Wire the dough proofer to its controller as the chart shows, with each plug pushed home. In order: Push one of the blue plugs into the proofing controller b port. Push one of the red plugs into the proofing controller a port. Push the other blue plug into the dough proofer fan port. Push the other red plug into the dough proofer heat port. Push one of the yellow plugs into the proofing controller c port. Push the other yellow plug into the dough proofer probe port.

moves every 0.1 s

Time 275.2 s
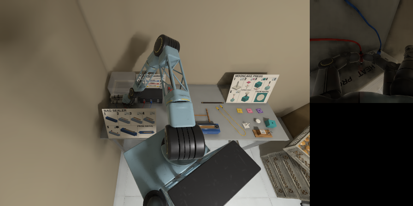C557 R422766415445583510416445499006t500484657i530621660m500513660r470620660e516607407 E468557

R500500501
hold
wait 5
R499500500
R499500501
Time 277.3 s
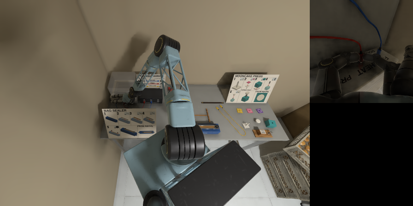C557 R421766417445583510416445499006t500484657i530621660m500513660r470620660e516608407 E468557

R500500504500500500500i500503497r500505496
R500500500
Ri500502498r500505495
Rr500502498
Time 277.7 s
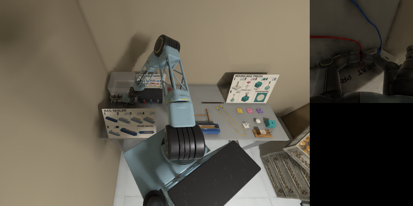C557 R421766417446583510416445499006t500484657i530623657m500513660r470625657e516608407 E468557

Ri500499501r500502498
Rr500502498
hold
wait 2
R500500500501499500500
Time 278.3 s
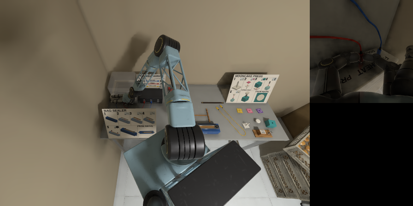C557 R421766417445583510416445499006t500484657i530622658m500513660r470624658e516608407 E468557

R500500500502498500500
R500500501502498500500
R500500501502499500500
hold
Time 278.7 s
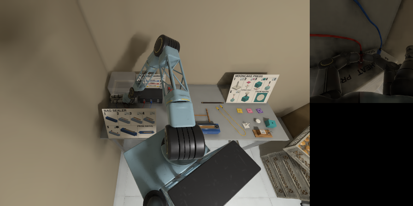C557 R421766417445583511416445495006t500484657i530622658m500513660r470623658e516608407 E468557

R499500502
hold
R500500503
R500499504
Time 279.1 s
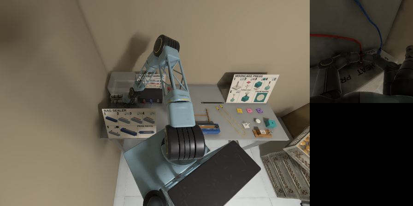C557 R421766417445583511416445495006t500484657i530622658m500513660r470623658e515608407 E468557

hold
R500500500
hold
hold
hold
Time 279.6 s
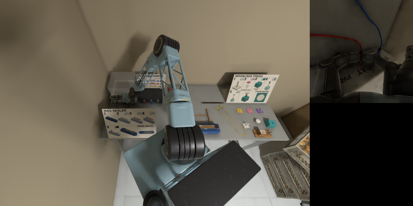C557 R421766417445583511416445495006t500484657i530622658m500513660r470623658e515607407 E468557

hold
hold
R500500500
hold
R500500501
hold
R500500502
hold
R500500503
hold
hold
R500500502
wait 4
R500499503
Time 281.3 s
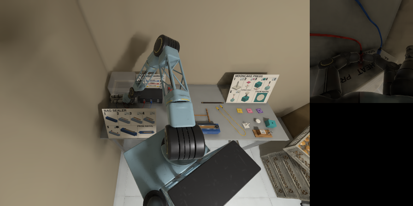C557 R421766417445583511416445495006t500484657i530622658m500513660r470623658e515608407 E468557

hold
R500499504
hold
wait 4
R500500502t500502499m500496498r500501499
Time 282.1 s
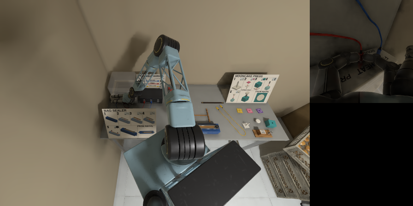C557 R421766418445583511416445495006t500484657i530622658m500513660r470623658e515608407 E468557

R500500500t500499500m500499500r500501500
Rm500501500
Rt500499500
Rt500499500m500501500r500501500
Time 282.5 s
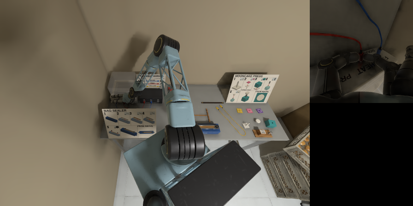C557 R421766417445583511416445495008t500483658i530622658m500514660r470623658e515607407 E468557

Rt500498500m500502500
R500500499t500495500m500505500
R500500498
R500500497t500498500i500501499
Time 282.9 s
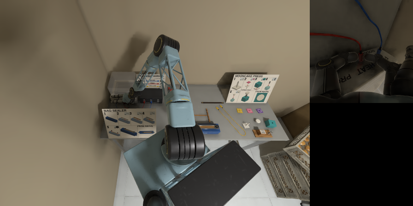C557 R421766417445583511416445495017t500479658i530622658m500519660r470623659e515607407 E468557

R499500496t500499500r500501499
R499500496i500502499
R500500495r500502498
R501500496501499499500
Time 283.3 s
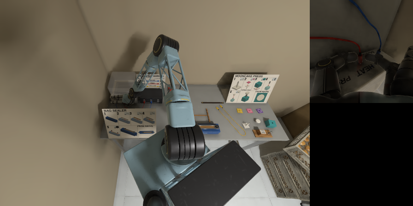C557 R421766415445583511416445495018t500478657i530625657m500519660r470622659e515607407 E468557

R500500496503499498500
R499501496504500497500r500503497
R498501496504500497500
R500501497504500497500
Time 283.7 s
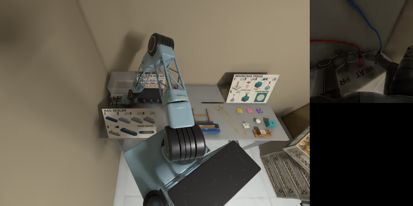C557 R421766414448584515415449492018t500478657i530625657m500519660r470622659e507604405 E468557

R500502497504499497500
R500502497504499497500
R499502498504500497500
R500501499504500497500
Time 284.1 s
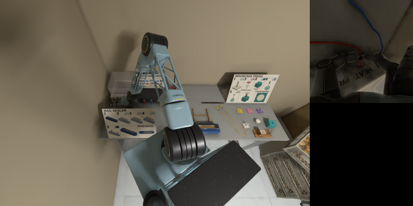C557 R421767413451585519413452489018t500478657i530625657m500519660r470622659e499601403 E468557

R500501499503500497500
R500501499502500498500
R499501499502500498500
R500501500501500499500
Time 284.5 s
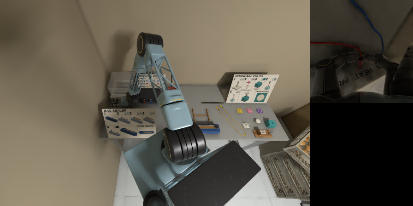C557 R421768413453586522412455487018t500478657i530625657m500519660r470622659e492600401 E468557

hold
hold
hold
hold
